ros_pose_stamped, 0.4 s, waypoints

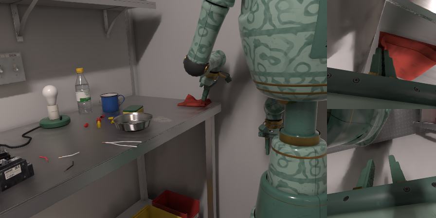R 210 -28 712, -1 0 -100, 71 71 -1, 30. L 481 192 924, 33 19 -92, -76 63 -14, 3. Camera -807 570 1212, 96 -13 -24, -15 -99 -7
right_pose: {position: {x: 0.2103, y: -0.0276, z: 0.7120}, orientation: {x: -0.383, y: -0.924, z: 0.002, w: 0.003}}
right_gripper: {position: 0.0303}
left_pose: {position: {x: 0.4808, y: 0.1916, z: 0.9236}, orientation: {x: -0.429, y: 0.882, z: 0.015, w: 0.195}}
left_gripper: {position: 0.0029}

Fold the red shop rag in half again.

right_pose: {position: {x: 0.2105, y: -0.0275, z: 0.7120}, orientation: {x: -0.383, y: -0.924, z: 0.002, w: 0.003}}
left_pose: {position: {x: 0.4739, y: 0.1956, z: 0.9254}, orientation: {x: -0.429, y: 0.883, z: 0.014, w: 0.191}}
left_gripper: {position: 0.0299}
